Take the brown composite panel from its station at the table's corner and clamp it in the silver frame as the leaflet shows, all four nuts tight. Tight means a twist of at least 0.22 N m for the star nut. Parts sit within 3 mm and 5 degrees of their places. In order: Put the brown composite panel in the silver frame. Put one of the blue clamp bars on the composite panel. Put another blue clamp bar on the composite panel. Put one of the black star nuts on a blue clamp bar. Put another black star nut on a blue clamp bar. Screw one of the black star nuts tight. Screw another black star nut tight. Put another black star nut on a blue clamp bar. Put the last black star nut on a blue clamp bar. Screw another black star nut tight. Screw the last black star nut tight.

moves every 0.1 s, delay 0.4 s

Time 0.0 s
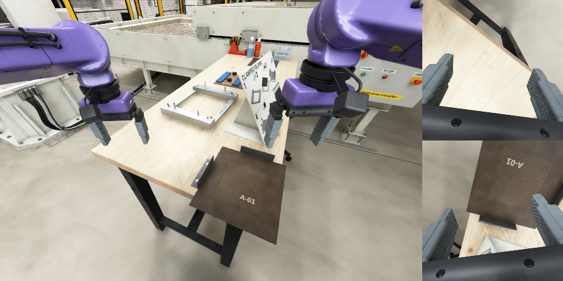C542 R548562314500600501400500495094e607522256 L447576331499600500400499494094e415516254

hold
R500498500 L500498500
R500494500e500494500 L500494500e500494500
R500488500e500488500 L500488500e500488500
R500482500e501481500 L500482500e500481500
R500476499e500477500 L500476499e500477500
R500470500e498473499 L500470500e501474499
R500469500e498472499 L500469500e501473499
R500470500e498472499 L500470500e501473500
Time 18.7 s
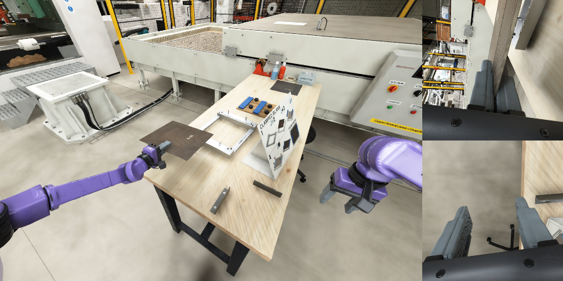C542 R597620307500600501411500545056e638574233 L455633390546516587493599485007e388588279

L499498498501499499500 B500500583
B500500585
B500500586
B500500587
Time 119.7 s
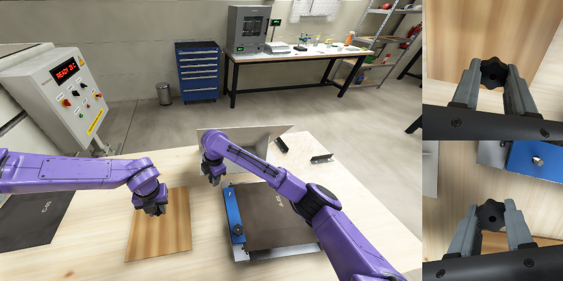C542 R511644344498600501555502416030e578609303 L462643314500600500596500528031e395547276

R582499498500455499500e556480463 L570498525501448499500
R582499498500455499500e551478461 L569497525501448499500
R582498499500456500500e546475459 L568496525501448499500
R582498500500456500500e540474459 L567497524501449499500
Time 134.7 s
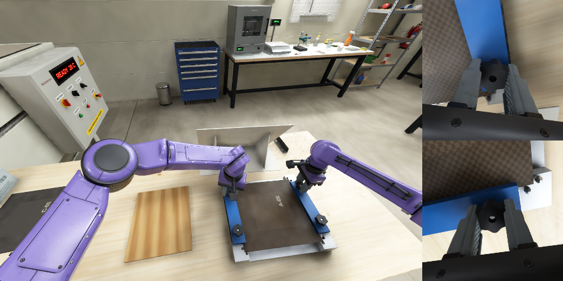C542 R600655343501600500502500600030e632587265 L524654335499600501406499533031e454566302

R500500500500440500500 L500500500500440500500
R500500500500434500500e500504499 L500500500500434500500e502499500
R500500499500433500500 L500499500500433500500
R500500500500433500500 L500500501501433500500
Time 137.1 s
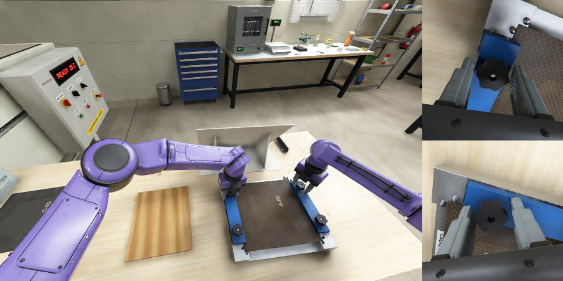C542 R601654342499600500564500423046e632591265 L524654335501600500593499536047e454566302

R500500500500448500500 L499500499500448500500
R500500500500464500460 L499500500500464500460
R500500500500481500460 L500500500500480500460
R500500500500491500460 L500500500500491500460
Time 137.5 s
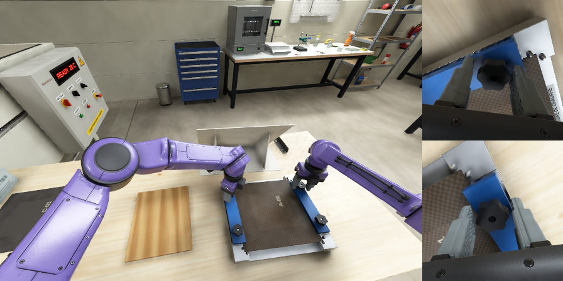C542 R601655343499600499600501493046e631592265 L524654335500600501539499592047e455565302

R500500500500497500490 L501500498500497500490
R500500500500499500490 L501500498500499500490
R499500500500500500490 L501500498500500500490
hold
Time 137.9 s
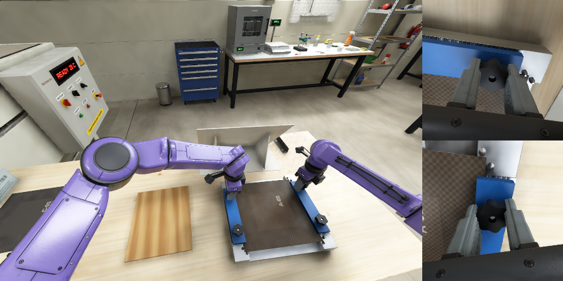C542 R601654343500600499591501542031e632593265 L524654335500600501489499599031e455565301

hold
hold
hold
R500500500500522500500 L501500498500523500500
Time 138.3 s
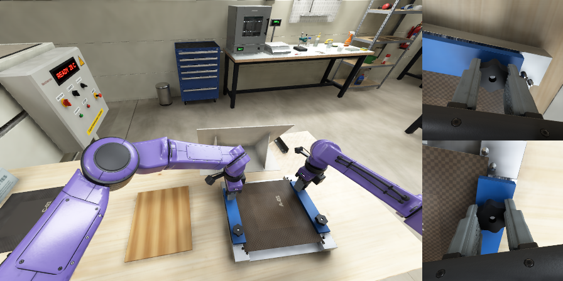C542 R601654343500600499589501545030e632593265 L524654335500600501485499599031e455565302

R500500500500545500500 L501500498500546500500
R500500500500562500500e500499500 L501500498500563500500
R500500499500566500500 L501500498500567500500
R501500499500567500500 L501500498500568500500
R501500499500568500500 L501500498499569500500
R501500499500568500500e500500500 L501500498499569500500
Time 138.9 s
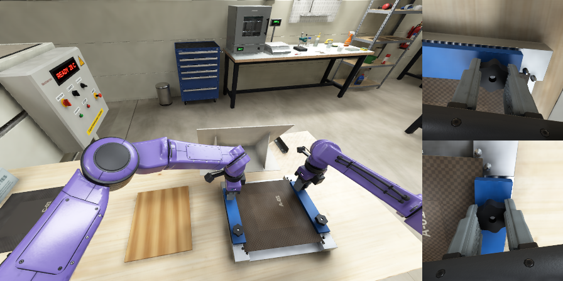C542 R601655343500600500597501525030e632592265 L524654335500600501506499600031e455565302

R501500499500568500500 L501500498499569500500
R501500499500567500500 L501500498500569500500
R501500500500567500500 L500500498500568501500
R501500500500567500500 L500500498500568501500
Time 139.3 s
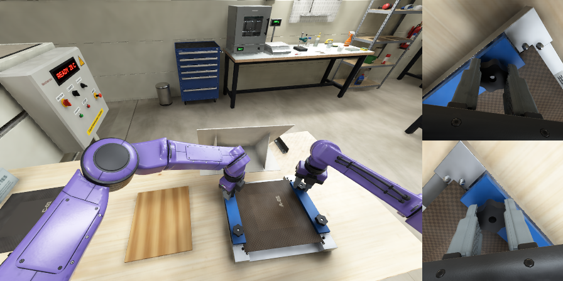C542 R601655342499600500586501448030e632591265 L524654335501600501575499566031e454566302

R501500500500567500500e500498501 L500500498500568501500
R501500499500567500500 L500500498500568501500
R501500499500567500500 L500500498500568501500e502498499
R501501498500568500500 L500500498500568501500
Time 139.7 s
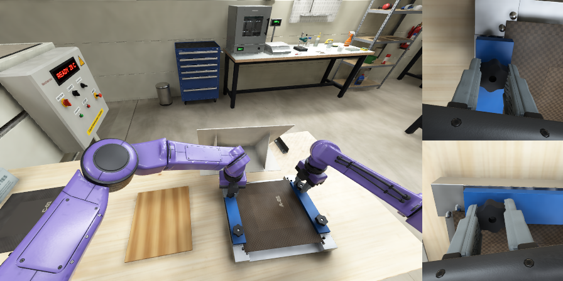C542 R600655342500600500522501402030e632591265 L525654335501600500600499490031e454566302

R501501498500568500500e500500500 L500500498500568501500
R501501498500568500500 L500500498500568501500
R501501498500567500500 L500500498500568501500
R501500498500567500500 L500500498500569501500
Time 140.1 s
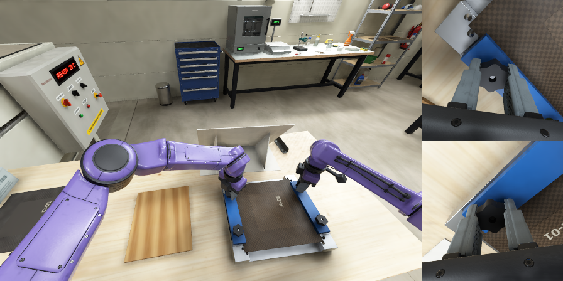C542 R600655342500600501445501416030e632590265 L525654334501600499562499422031e454566302

R501500498500567500500e500500500 L500501498500569500500
R500500498500567500500 L500500498500568500500
R500500498500567500500 L500500498500568500500
R500500498500567500500 L500500499500568500500
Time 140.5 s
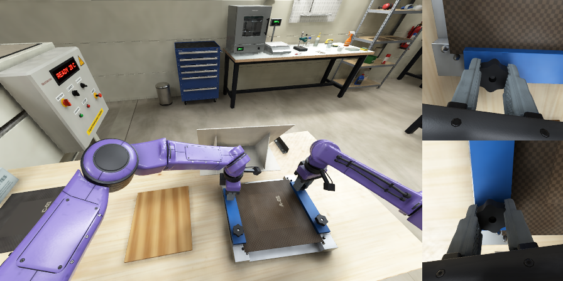C542 R600655343501600500402501482030e632589265 L524654334500600499487499401031e454566302

R499500498500567500500e500500500 L500500499500568500500
R499500498500567500500 L501500499500567500500
R500500498500565500500 L501500499500565500500
R500500498500552500500 L501500499500552500500
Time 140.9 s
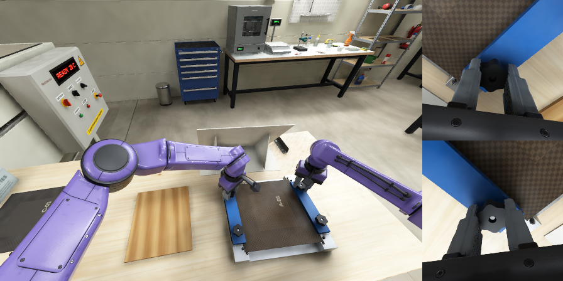C542 R600655343501600500419501558030e632589266 L524654334499600500419499442031e454567302

R500500498500536500516 L501500499500536500516
R500500498500520500500 L500500499500520500500
R500500498500506500500 L500500499500506500500
R499500499500483500500 L499499500500483500500e501496499
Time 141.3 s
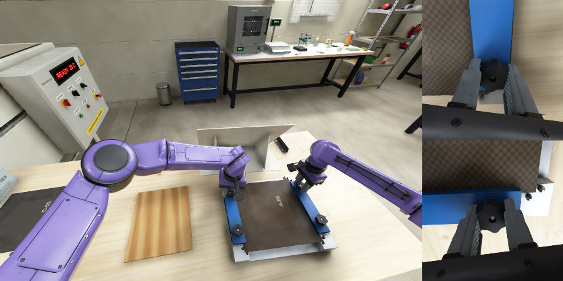C542 R600655343500600499485501599030e632588266 L524654334499600500402499518031e453567302

R499500500500460500500 L499499501500459500500
R499500501500443500500 L500499501500443500500
R500499500500437500500e500505498 L501500501500437500500
R500499500500436500500 L501500500501437500500
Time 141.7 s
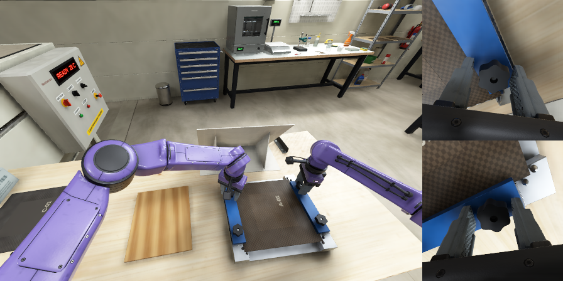C542 R600655343500600499518501598046e632587266 L524654335499600501413499549047e453567303

R500500500500437500500 L500500500501437500500
R500500500500437500500 L499500499500437500500
R500500500500437500500 L499500500500436500500
R500499500500436500500 L499500500500436500500
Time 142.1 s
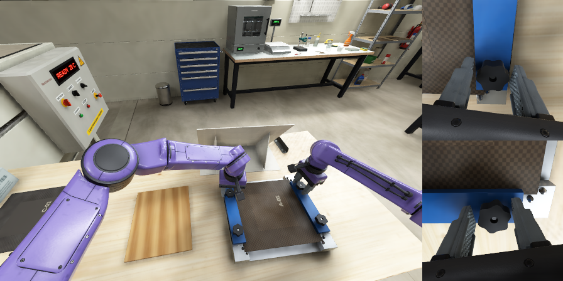C542 R600655343501600500463500593046e632588266 L524654335499600500400499494047e454566302

R500499500500436500500e500503499 L499500500500437500500
R500500500500437500500 L500500499500437500500e501497499
R500501499500437500500 L500500499500437500500
R500501500500437500500 L500500499501436500500
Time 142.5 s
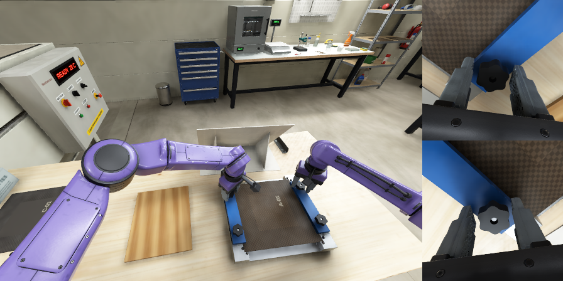C542 R600655343500600500409500542046e632589266 L524654334499600500431499427047e454567302

R500500500500436500500 L500500500501436500500
R499500500500436500500e500503499 L500500500501436500500
R499499500500436500500 L500500501500437500500
R500500499501437500500 L500500500500437500500
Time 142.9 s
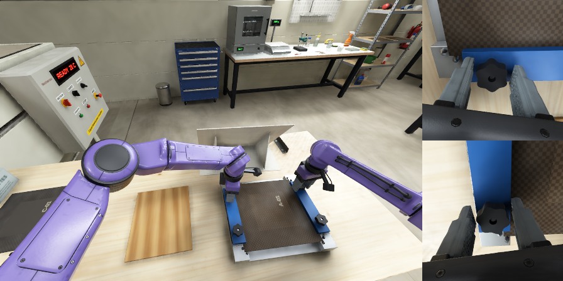C542 R600655342500600500405500468046e632589265 L524654334499600499500499400047e454566302

R500499500501437500500 L500499499500437500500
R500500500501437500500e500504498 L500499499500436500500
R500499500500436499500 L500499499501436500500
R500500500500436499500 L500500500501436500500e502496499
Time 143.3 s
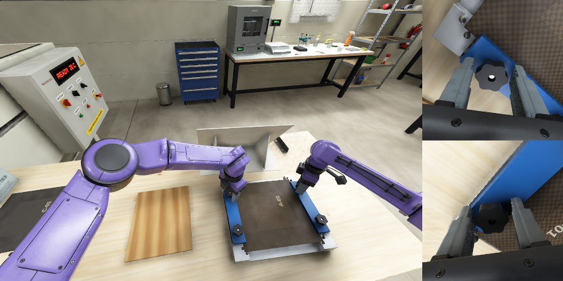C542 R600655342500600500454500411046e632590265 L525654335500600499570500428047e454566302

R501500500500439499500 L500500501500439500500
R500500500500451500500 L500500501500451500500
R500501500500466500460 L500500500500466500460
R499500500500481500460 L499500499500481500460
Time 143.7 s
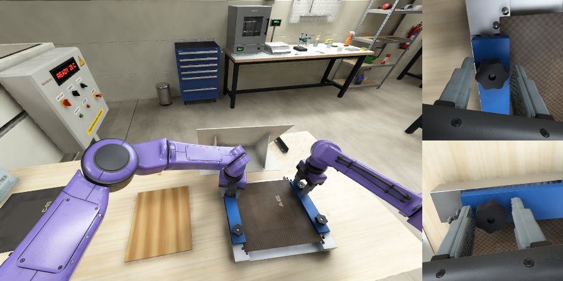C542 R601655342499600501528501404046e632591265 L525654335501600499600499496047e454566302

R499500500500494500462 L499500499500494500465
R501500499500515500500 L499500499500515500500
R501500499500536500500e500502499 L499500499500536500500
R501500499500551500500 L499500499500551500500
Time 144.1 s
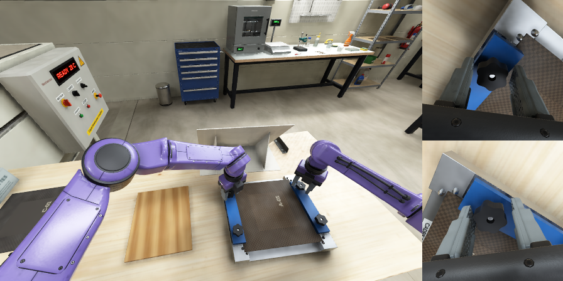C542 R601655342500600500579500438038e632591265 L524654335501600500584499555035e455566302

R501500499500557500500 L499500499500557500500
R501500499500558500500 L499500499500558500500
R501500499500558500500 L500500500500558500500
R501500499500558500500e501499498 L500500500500558500500
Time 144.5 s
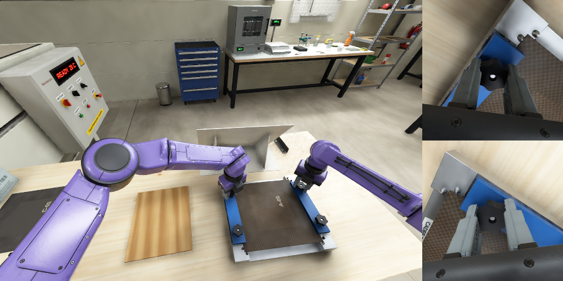C542 R601655342499600500573501431030e632591265 L524654335501600500588499547031e454566302

R501500498500558500500 L500500500500558500500
R501500498500559500500 L500500500500557500500
R501500498500555500500 L501500500500554500500
R500500498500540500500 L501500500500538500500
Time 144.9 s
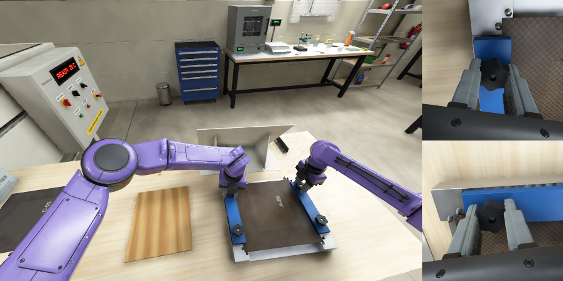C542 R600655342500600501514501401030e632591265 L525654335501600500598499481031e454566302

L501500500500520500500
hold
hold
hold
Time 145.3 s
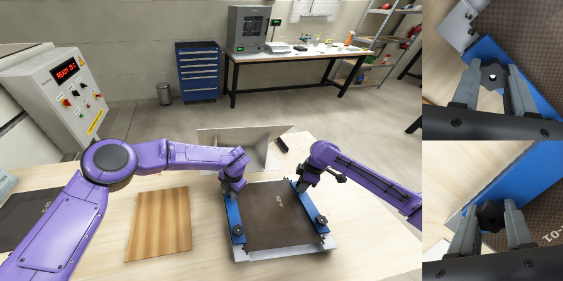C542 R600655342500600501449501414030e632590265 L525654334500600499564499424031e454566302

R501499498500515500500 L501500499500514500500
R501499498500530500500e501501497 L501500499500529500500
R501499498500541500500 L501500499500540500500
R501499498500544500500 L501500498500543500500
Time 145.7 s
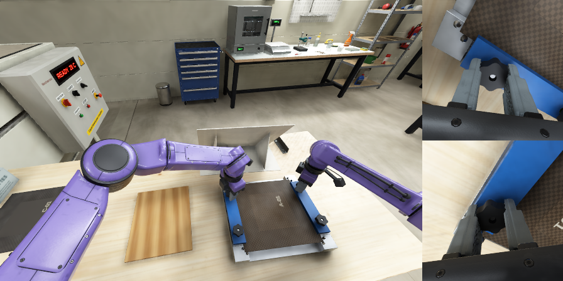C542 R600655342500600501434501424030e632590265 L525654334500600499550499413031e454567302

R501499498500544500500 L501500498500543501500
R501499498500545500500 L501500498500543501500
R500499498500545500500 L501500498500543501500
R500499498500545500500e500501499 L501500498500544501500e503499499
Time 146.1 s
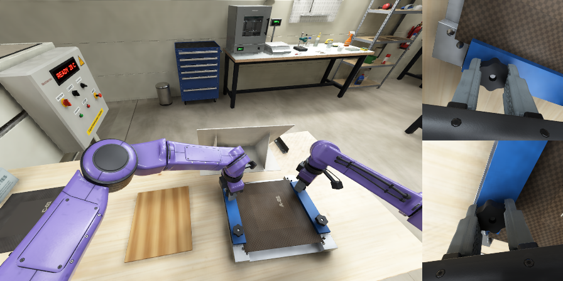C542 R600655342501600501417501444030e632590265 L524654334500600499525499403031e454567302

R500499498500545500500 L501500498500544501500
R500499498500544500500 L501500498500544501500
R500499498500544500500 L501500498500543501500
R500500498500545500500 L500500498500543501500
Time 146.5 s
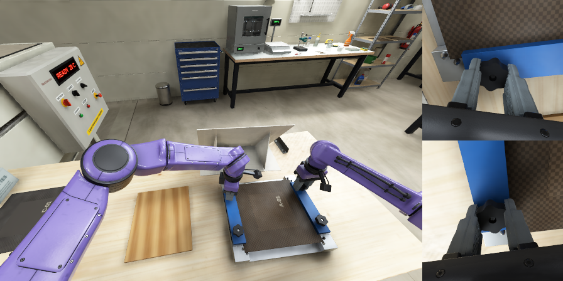C542 R600655342501600500400501493030e632589265 L524654334500600499474499403031e453567302

R500500498501545500500 L500500498500544501500
R500500498501545500500 L501500498500544501500
R500500498501545500500e501502497 L501500498500545501500
R500499499500500500500 L500499499500500500500
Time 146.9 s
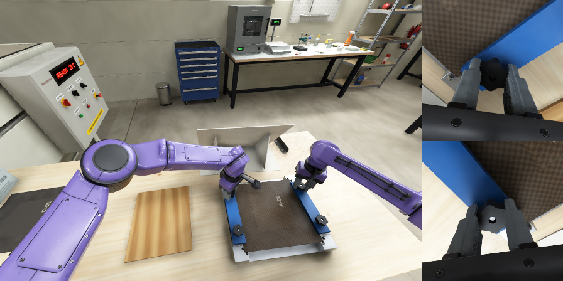C542 R600655343501600500410501543030e632589265 L524654334499600500429499429031e453567302

hold
hold
hold
hold
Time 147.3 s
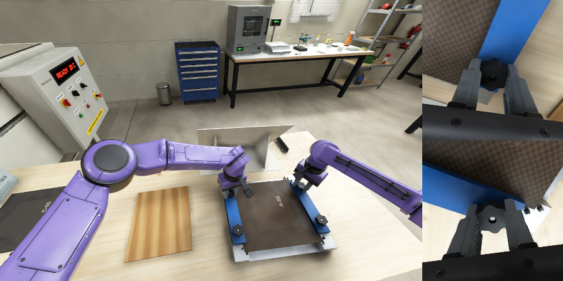C542 R600655343501600500443501582030e632588266 L524654334499600500404499473031e454567302

R500499499500499500517 L500499499500498500517
R500498498
L500498499
L499498499500500500500
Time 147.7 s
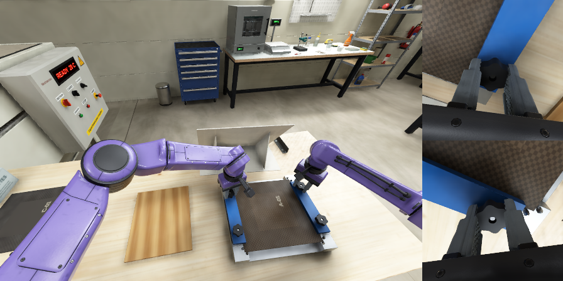C542 R600655343501600500434501575030e632589266 L524654334499600500407499463031e453567302

R500497500 L499497500
R500486500 L499488500
R500471500500500500505 L499474500500500500506
R500453499 L499455500
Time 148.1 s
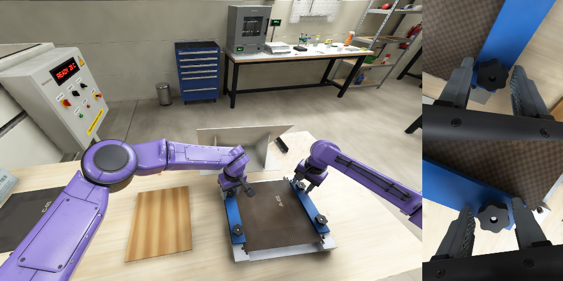C542 R600655343501600500433500575047e632589266 L524654335499600500408499462048e453567303

R500440499500500500512 L499441499500500500511
R499429499 L500430498
R499427500499500500505 L500427499500500500505
R500437500 L500436499
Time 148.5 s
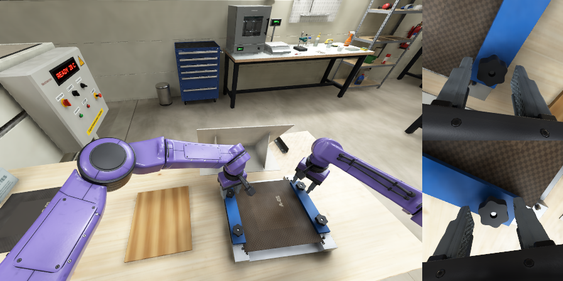C542 R600651343501600500433501574052e632587265 L524650334499600500408499462054e452565302

R500453500 L500452500
R500474500 L500473500
L500488501
hold
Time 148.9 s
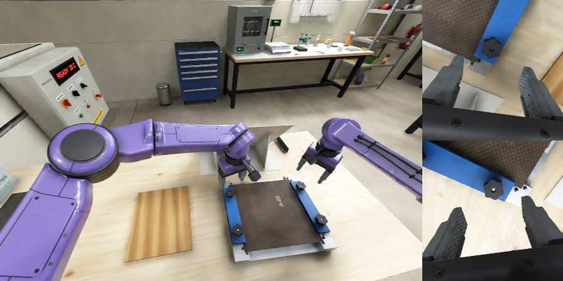C542 R600628343501600500433500574069e633582265 L523628334499600500408499462070e450553299

hold
hold
hold
hold
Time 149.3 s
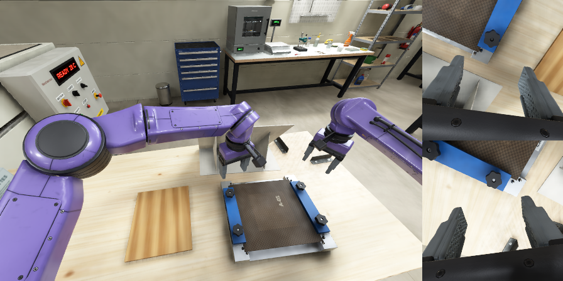C542 R600616343501600500433501574069e632579267 L524615334499600500408499462070e450548297

R500499500
hold
hold
hold
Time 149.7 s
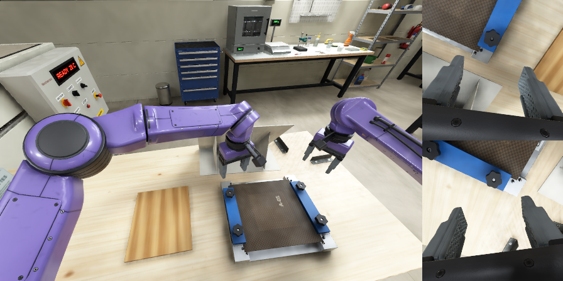C542 R600616343501600499433501574069e632579267 L523615334499600500408499462070e450548297

hold
hold
hold
hold
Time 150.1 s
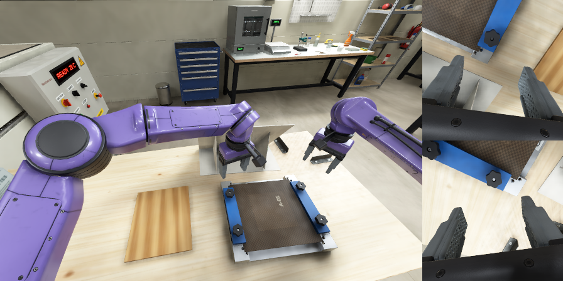C542 R600616343501600499433501574069e632579267 L523615334499600500408499462070e450548297

done
